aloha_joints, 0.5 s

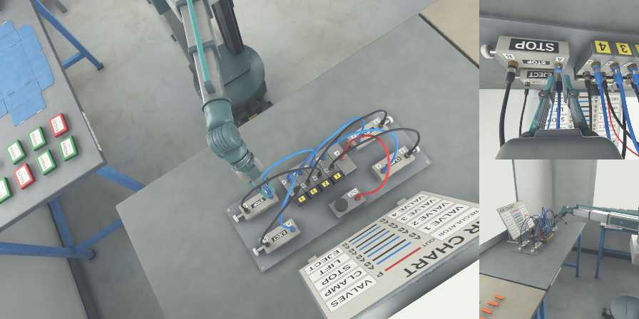R joints 18 90 152 151 20 -58 -34, 910 -213 90, 59 11 -80, -17 98 0, 12. Torso joints 630. Base. Camera 1158 -243 1066, -36 1 -93, 51 84 -19
[0.316, 1.573, 0.152, 0.151, 0.341, -1.017, -0.586, 0.12, 0.630, 0.000, 0.000, 0.000]

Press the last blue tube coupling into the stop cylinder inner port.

[0.313, 1.545, 0.154, 0.154, 0.335, -1.000, -0.589, 0.00, 0.630, 0.000, 0.000, 0.000]
